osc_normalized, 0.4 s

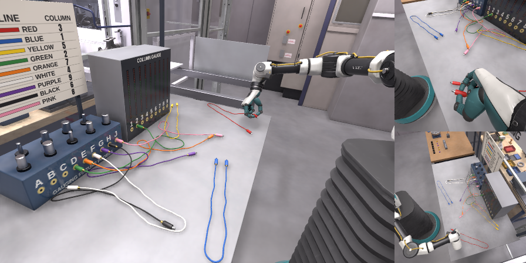R 316 -527 66, -41 38 -83, 90 35 -28, 2, tips 18 34 106, 19 57 108, 6 45 63, -10 42 56, -22 42 51. Base. Camera 602 476 515, 0 -88 -48, -100 -4 8

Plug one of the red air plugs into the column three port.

[0.072, -0.090, 0.038, -0.172, 0.221, -0.329, 1.00, 0.000, 0.000, 0.000, 0.000, 0.000, 0.000, 0.000, 0.000, 0.000, -0.002, 0.007, -0.001, 0.000, 0.000, 0.000, 0.000, 0.000, 0.000]
